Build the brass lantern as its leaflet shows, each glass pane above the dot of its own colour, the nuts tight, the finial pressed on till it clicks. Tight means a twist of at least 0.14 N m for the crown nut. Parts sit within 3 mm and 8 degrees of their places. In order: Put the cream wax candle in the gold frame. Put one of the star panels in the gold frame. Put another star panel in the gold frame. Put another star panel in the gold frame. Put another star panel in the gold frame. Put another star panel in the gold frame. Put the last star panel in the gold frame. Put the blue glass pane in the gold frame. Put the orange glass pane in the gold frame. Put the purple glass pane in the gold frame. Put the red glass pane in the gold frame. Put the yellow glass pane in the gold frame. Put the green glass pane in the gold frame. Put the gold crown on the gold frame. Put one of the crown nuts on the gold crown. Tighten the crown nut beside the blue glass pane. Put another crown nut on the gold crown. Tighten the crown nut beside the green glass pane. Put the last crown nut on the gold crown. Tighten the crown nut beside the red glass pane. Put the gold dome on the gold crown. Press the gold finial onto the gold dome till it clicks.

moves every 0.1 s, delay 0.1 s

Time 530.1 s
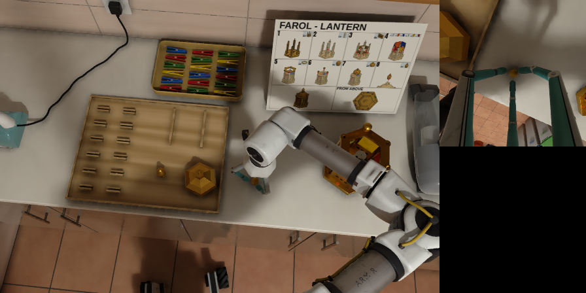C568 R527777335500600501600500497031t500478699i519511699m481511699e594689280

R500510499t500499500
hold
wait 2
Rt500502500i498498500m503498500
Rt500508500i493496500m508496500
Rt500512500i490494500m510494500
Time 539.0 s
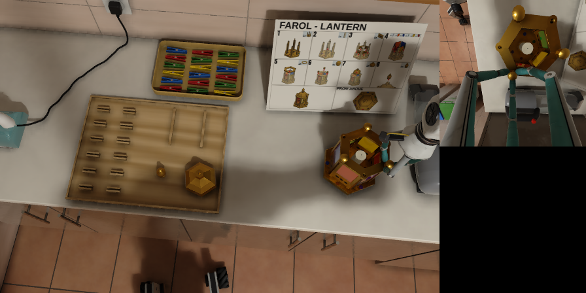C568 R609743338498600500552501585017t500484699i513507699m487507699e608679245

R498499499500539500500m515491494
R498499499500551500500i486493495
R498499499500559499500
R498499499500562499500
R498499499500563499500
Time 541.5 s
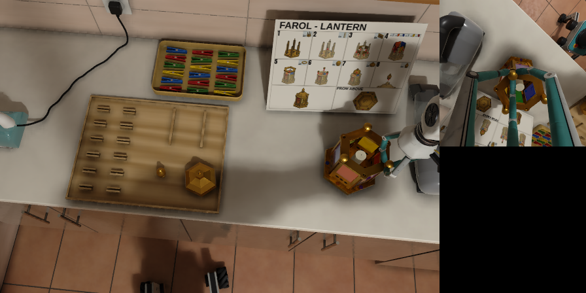C568 R608743331500600498401500511016t500485699i513507699m488507699e608677244

R499499499500563500500
R498499499499563500500
R498499499500561500500
R498499499500553500500
R498499498500542500500
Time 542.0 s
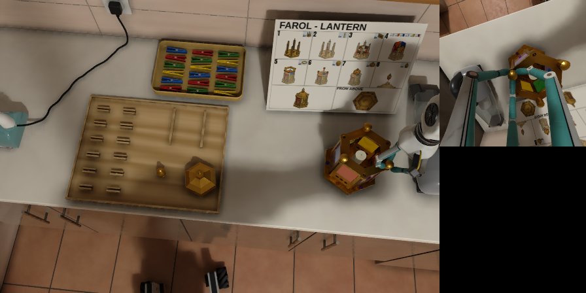C568 R606743334498600499447500585016t500485699i513507699m488506699e608677244

R498499498500526500500
Re499505503
Re499507503
hold
hold
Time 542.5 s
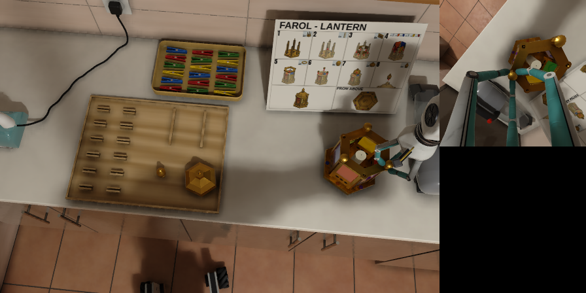C568 R607743335498600499474500597016t500485699i512507699m487507699e608678244

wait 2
Rt500505498i493496497m508495497
Rt500499500i500500501m501500500
Ri501500500m499500500
R499499499t500499500i501501500m499500500
Rt500498500i502501500m499501500
R499498499t500497500i502501500m498501500
Rt500494500i506503500m494504500
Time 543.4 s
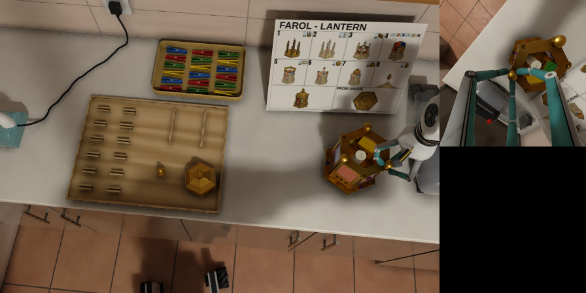C568 R606743335498600499474500597022t500482699i515509699m485508700e608678244

Rm495503500
hold
hold
R499498499500493500500
R499499499500481500500
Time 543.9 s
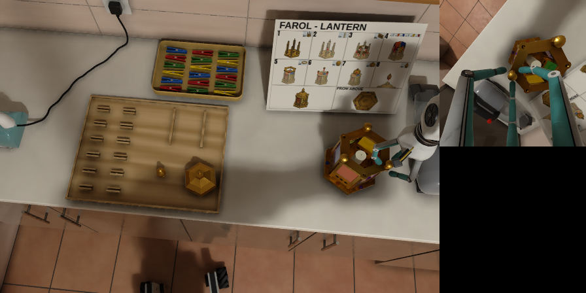C568 R606743335498600499473500596033t500477699i520511699m480511700e608678244

R499499499500463500500
R499499499500447500500
R499498499500435500500
R499498498500429500500
R499499498501427500500
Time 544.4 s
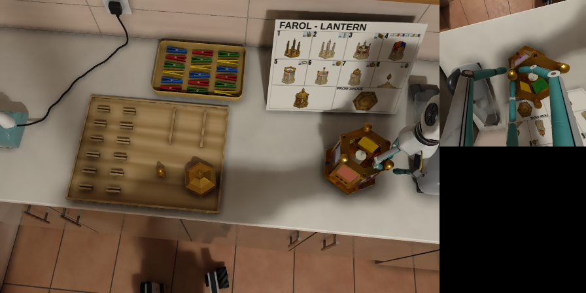C568 R606743333499600498422500562033t500477699i520511699m480511700e608678244

R499499498501426500500
R499499499501426500500
R499499499500426500500
R499499499500426500500
R498498499500427500500
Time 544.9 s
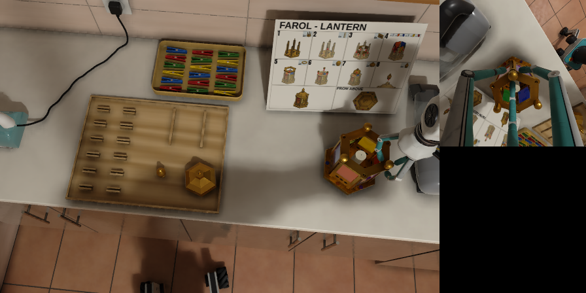C568 R610744330500600498408499461033t500477699i520511699m480511700e608677244

R498498498500427500500
R498498498500427500500
R499498499501426500500e501504501
R499498499501426501500
R499498499501426501500
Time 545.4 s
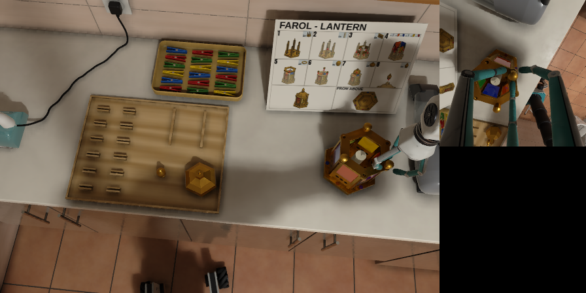C568 R613744331501600499489500401033t500477699i520511699m480511700e608677244

R499498498500426500500
R499498499500426500500
R498499499500426500500
R499499499501427500500
R499499499501427500500
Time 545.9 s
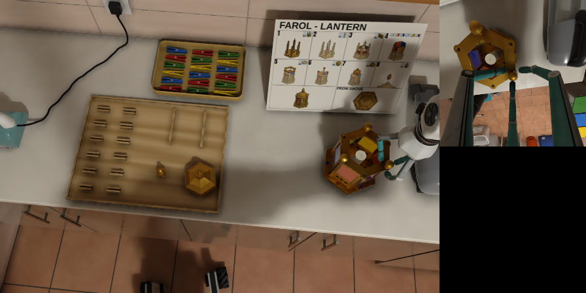C568 R614744336500600500587500451033t500477699i520511699m480511700e608678244

R499498498501427500500
R498498498500426500500
R499498499500426500500
R499498499500426501500
R499498499500433501500
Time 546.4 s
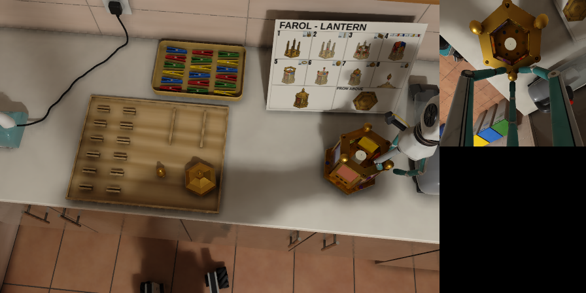C568 R611743338499600501585500552033t500477699i520511699m480511700e608677244

R498499498500446500500
R498499499500463500500i499499500m502499499
R499499499500480500500t500504499i493496498m508496498
R499498499t500501500i499500500m501500500
Rt500502500i497499500m503499500
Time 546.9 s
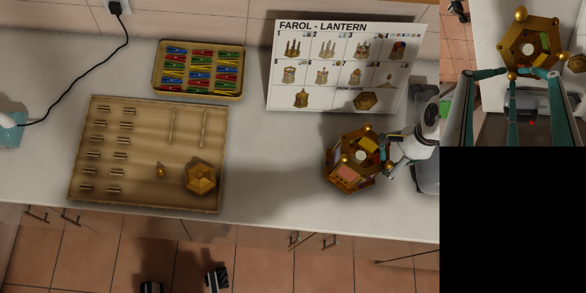C568 R609744338498600500547501588025t500479698i516509698m484509698e608677244

Rt500506499i493496498m507497498
Rt500503501i497498501m504498501
Rt500507501i498499501m498501501
Rt500499500i500500501m500499500
Rt500503498i494496497m507496497
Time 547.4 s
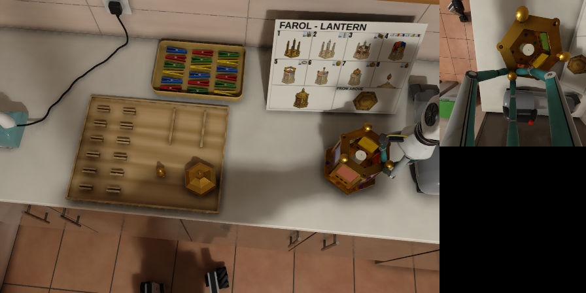C568 R608743337498600500547501588021t500483699i514508700m485509699e608677244

Rt500507497i488493495m513492495
hold
Rt500509498i488494496m512493496
Rm512493496
Rt500509497m513492495
Ri487494495
hold
R499498499500502500500t500509497i486493495m514491495
R499498499500510500500
R499498499500522500500
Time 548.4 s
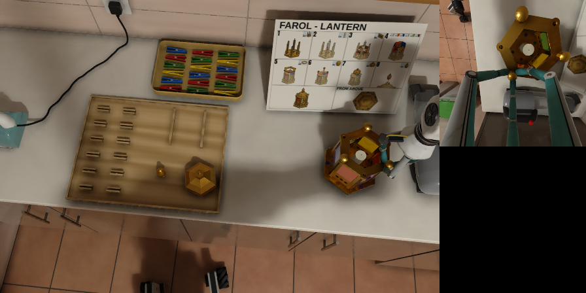C568 R609744338498600500550501587017t500484698i512506699m487508699e608677244

R499499498500538500500
R499499498500551499500
R499499498500559499500
R498499498500563499500t500505498i490498497m508492496
R498499498500564500500
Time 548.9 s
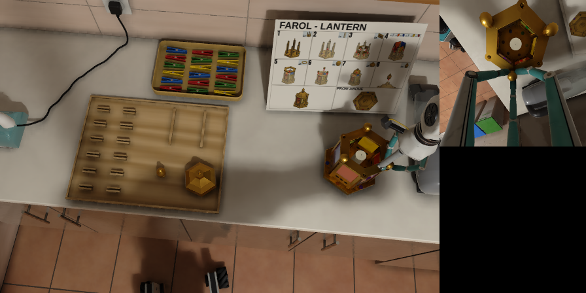C568 R611744338499600501594500535017t500485698i513506699m487509699e608677244

R498499498500564500500m508491496
R498499498500564500500t500506498i489496496m511491496
R498499499500564500500t500508498i487494495m512491495
R498498499500564500500t500509498i486493495m514490495
R498498499500563500500
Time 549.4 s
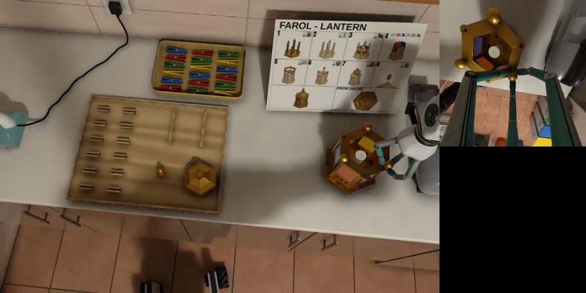C568 R614744335500600501584500446017t500485698i512508699m487508699e608676244

R498499499500563500500
R498499499500564499500
R498499499500564499500
R498499499500564500500e501505503
R498499499500564500500
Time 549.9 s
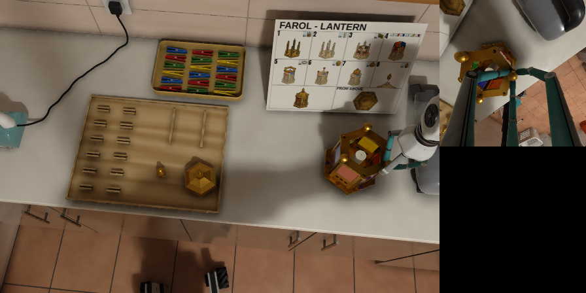C568 R614744332501600500508500400017t500485698i512507699m487507699e608676244

R498498499500564500500
R498499499499564500500m514491494
R498499500499563500500
R498499500500563500500
R499499499500564499500
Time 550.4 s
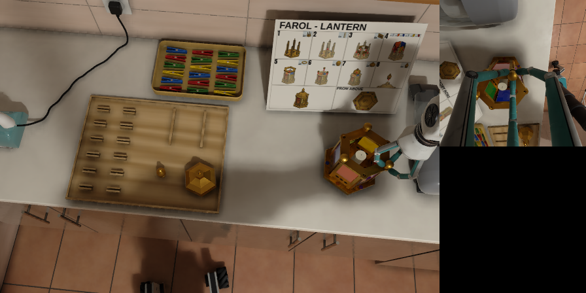C568 R611744330500600498426499433017t500485698i513507699m488507699e608677244

R499498499500564499500
R499498499500564500500
R499499499500564500500
R499499499500564500500
R499498499500564500500
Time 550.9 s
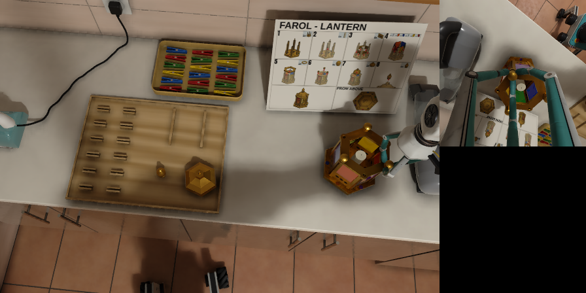C568 R608744330499600498400499510017t500485698i513507699m488507699e608676244

R499498499500564500500
R499498499500564500500
R499499499499562500500
R499499499499553500500
R499498499500542500500
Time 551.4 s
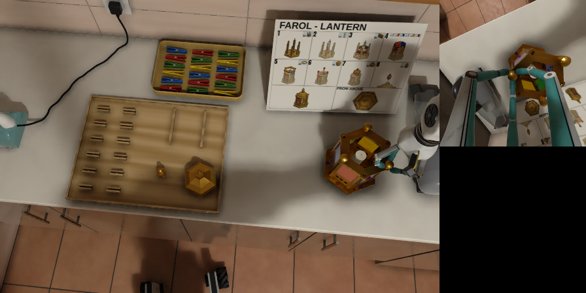C568 R606744334498600499453500588017t500485698i512507699m488507699e608676244

R498498499500526500500
hold
R498498499500504500500
hold
hold
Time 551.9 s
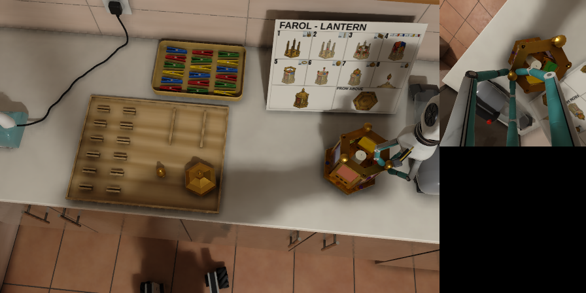C568 R606744335498600499474500597017t500484698i512507699m487507699e608676244

Rt500507497i490495496m511494496
Rt500502499i497498499m504498499
Rt500499500i501500500m499500500
Rt500499500i501501500m499501500
Rt500498500i502501500m499501500
Rt500498500i502501500m499501500
Rt500496500i505503500m496503500
Ri505503500m496503500
Rt500497500m496502500
Rt500498501m498501500
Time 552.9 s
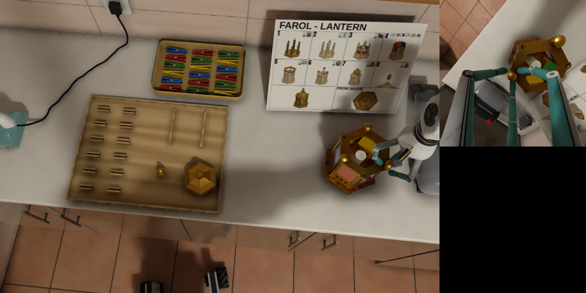C568 R606744335498600499474500597030t500478699i519510699m481511699e608676244

R499499498500498500500
R499499498500487500500i501501501
R499499498500473500500e501504502
R499498499501454500500e500505502
R499498499501440500500
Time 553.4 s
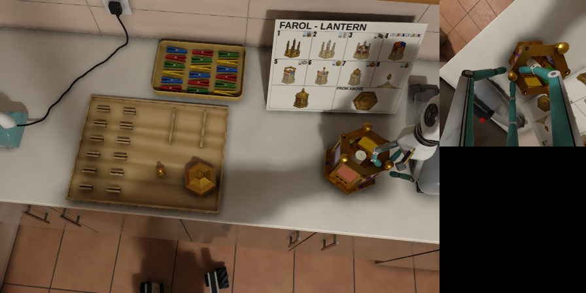C568 R606744334498600499451500587034t500477699i521512700m480511699e608676244

R499498499501431500500
R499498498500428500500
R499498499500427500500
R499499499500426500500
R499499499501426500500
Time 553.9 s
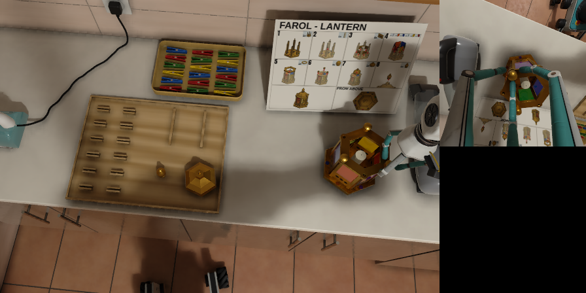C568 R608744331499600498401499514034t500477699i521512700m480511699e608677244

R499499499501426500500
R499498498501427500500
R499498498500427500500
R499498499500426500500
R499498499500426500500
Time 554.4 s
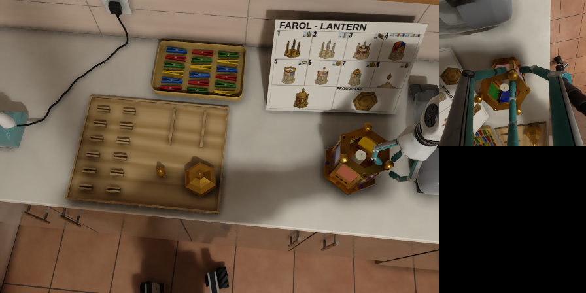C568 R612744330501600498448499414034t500477699i521512700m480511699e608676244

R499498499501426500500
R499498498501426500500
R499498498501426501500e501503501
R498498499500427500500e500505502
R498498499500427500500
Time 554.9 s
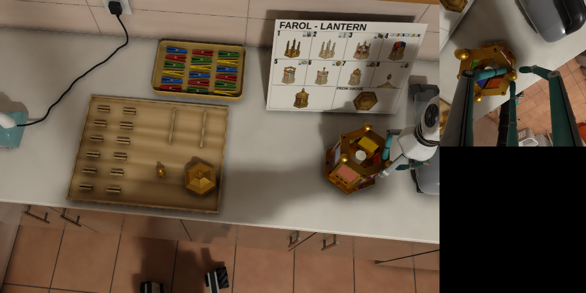C568 R615744333501600500550500414034t500477699i521512700m480511699e608676244

R498499499500427500500
R498499498500426501500
R499498499500426501500
R499498499501426501500
R499498499501426500500
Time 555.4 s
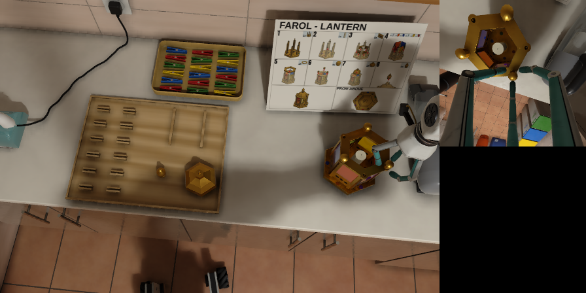C568 R613744337499600501600501502034t500477699i521512700m480511699e608677244

R499498498501426500500
R499498499501429500500
R499499499500440500500
R499499499500454500500t500502500i498499499m501499500
R499499499500472500500t500504499i494496498m505497499
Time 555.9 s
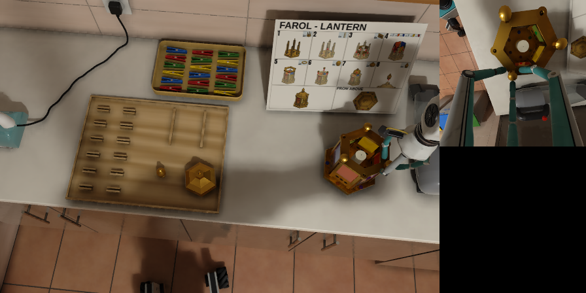C568 R609744338498600501562500578034t500477699i521512700m480511699e608676244

Rt500502500i497499500m501500500
Rt500506500i495497500m505498500
R499498498500499500500t500510501i493496501m508496501
Rt500503499i496497499m504497499
Rt500506497i491495496m509495496
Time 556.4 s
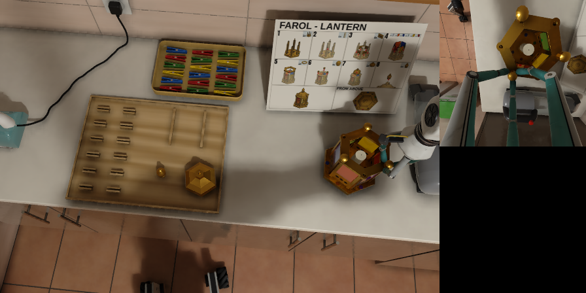C568 R609743337498600500547501588019t500484700i513508700m486508700e608676244

R499499499t500510495i485491493m514491493
Ri486492494
Rm513493495
hold
Ri487492495
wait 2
R499498499500510500500
R499498499500522500500
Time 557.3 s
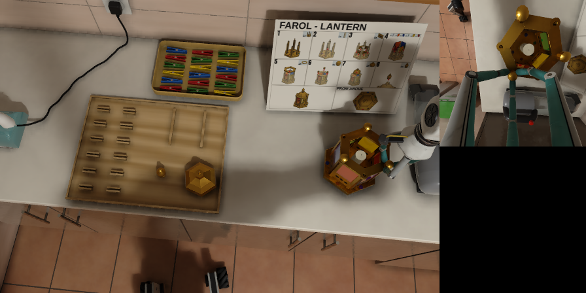C568 R609744337498600500549501587017t500485698i512507698m487507698e608676244

R498498499500539500500
R498498498500551500500
R498498498500559499500e501504502
R498499499500563499500
R498499499500564500500m511490496
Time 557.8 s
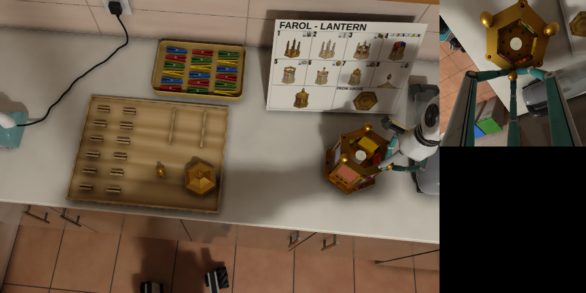C568 R611744338499600501594500535017t500485698i513506698m488509698e608677244

R499499499500564500500
R499498499500564500500
R498498499500564500500
R498498499500564500500
R498499499500563500500
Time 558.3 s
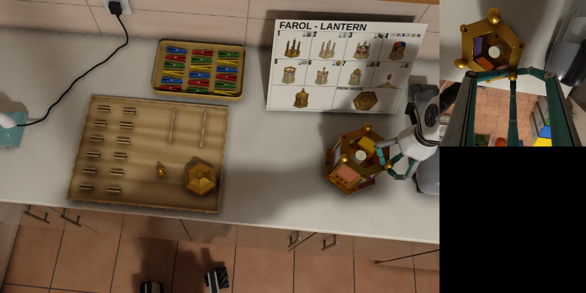C568 R614744336500600501589500454017t500485698i513507699m488508699e608676244

R499499499499563500500
R499498499499564500500
R498498499500564499500t500508498i485494495m512490495
R498498499500564499500
R498498499500564499500
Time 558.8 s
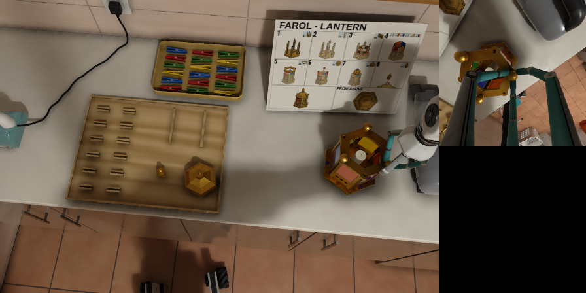C568 R614744332501600500508500400017t500485698i513507699m488508699e608676244

R499498499500564500500
R499498499500564500500e501504503
R499498499500564500500
R499498499500564500500
R499499499500564500500
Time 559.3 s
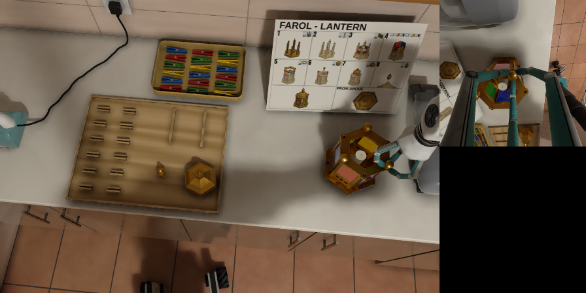C568 R611744330500600499426499433017t500485698i513507699m488508699e608676244

R499498499499564500500
R499498499499564500500
R499499499499564500500
R499499499500564499500
R499498499500564499500
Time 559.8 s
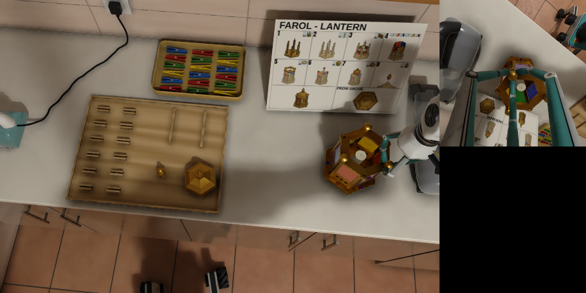C568 R608744331499600498401499510017t500485698i513507699m488508699e608676244

R499498499500563499500
R499498499500563500500
R499498499500562500500i485493494m511490494
R499498499500554500500
R499498499500542500500
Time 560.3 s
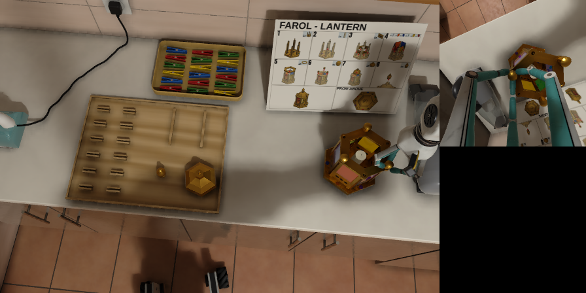C568 R606744334498600499453500588016t500485699i512507699m487507698e608676244

R499498498500526500500
hold
R499498498
hold
hold
